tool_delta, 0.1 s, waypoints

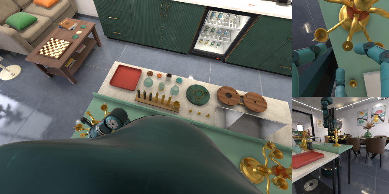R -220 663 114, -22 97 2, 87 19 46, 55, tips 0 -36 152, 31 18 153, -31 18 153. Base. Camera 1719, 0 89 46, 100 0 0

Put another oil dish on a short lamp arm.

R501560492495497525499t500501500i500500500m500500500 B500500500
